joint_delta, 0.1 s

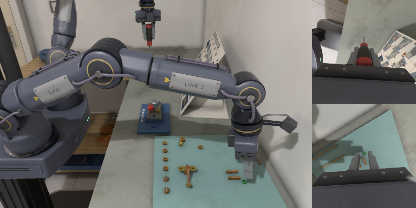R joints 1 65 -15 34 -9 70 17, 710 -302 907, 16 -6 -99, -38 -93 0, 23. L joints 13 10 1 82 -20 83 96, 430 384 1102, 1 0 -100, 96 28 1, 29. Torso joints 505. Base. Camera 498 -761 1350, -4 88 -47, 100 2 -4

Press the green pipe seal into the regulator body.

R502502500511499482502500 L500500500500500500500472
